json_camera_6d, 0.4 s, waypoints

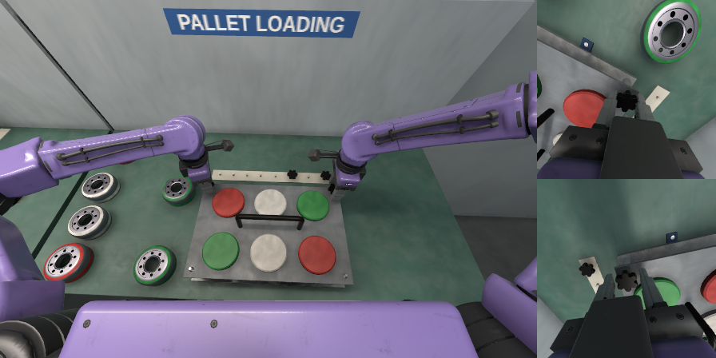R 200 30 623, 0 54 84, -9 84 -54, 46. L -184 16 632, 0 54 84, -28 -81 52, 34. Base. Head 0 57. Camera 646, 0 -54 -84
{"right": {"position": [0.200, 0.030, 0.623], "rotation": [0.996, 0.072, -0.046, -0.086, 0.840, -0.535], "gripper": 0.046}, "left": {"position": [-0.184, 0.016, 0.632], "rotation": [-0.960, 0.235, -0.151, -0.279, -0.807, 0.521], "gripper": 0.034}, "base": [0.000, 0.000, 0.000], "head": [0.001, 0.999]}

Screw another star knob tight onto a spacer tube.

{"right": {"position": [0.199, 0.030, 0.622], "rotation": [0.999, 0.039, -0.026, -0.047, 0.843, -0.536], "gripper": 0.047}, "left": {"position": [-0.183, 0.016, 0.631], "rotation": [-0.950, 0.262, -0.167, -0.311, -0.799, 0.515], "gripper": 0.047}, "base": [0.000, 0.000, 0.000], "head": [0.001, 0.999]}
